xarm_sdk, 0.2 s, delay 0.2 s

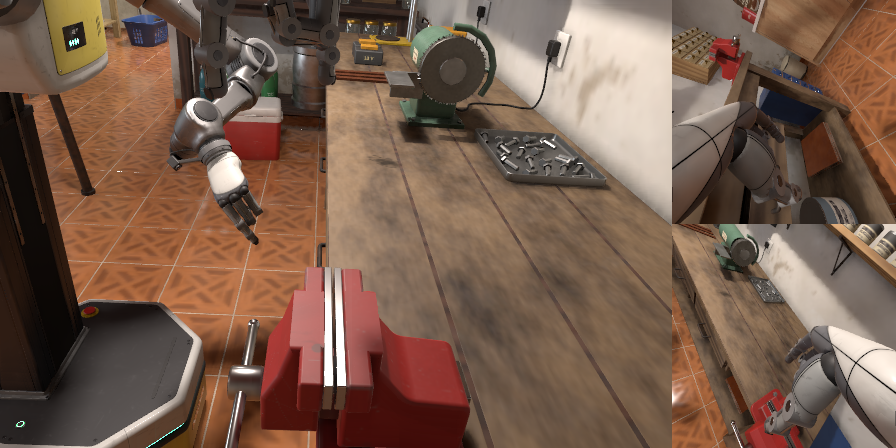R 519 -554 513, 0 0 -100, 85 53 0, 57, tips 10 1 134, 16 101 135, 7 47 80, -11 43 71. L 438 -116 102, 50 0 -87, -22 97 -13, 45, tips 12 -8 134, 16 -93 136, 7 -47 80, -11 -43 72. Camera 555 -962 613, 5 86 -50, 100 -2 7
right.set_servo_cartesian([518.9, -553.5, 513.3, 179.9, 0.0, 122.0])
right.set_gripper_position(470)
right.move_thumb(10.4, 0.6, 134.2)
right.move_index(16.2, 101.4, 135.4)
right.move_middle(6.8, 47.0, 80.2)
right.move_ring(-10.7, 43.4, 71.4)
left.set_servo_cartesian([438.2, -115.7, 101.6, -171.7, 28.8, -162.9])
left.set_gripper_position(372)
left.move_thumb(11.7, -8.5, 134.3)
left.move_index(16.4, -93.2, 135.5)
left.move_middle(6.7, -46.9, 80.3)
left.move_ring(-10.6, -43.4, 71.5)

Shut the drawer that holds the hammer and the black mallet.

finish()
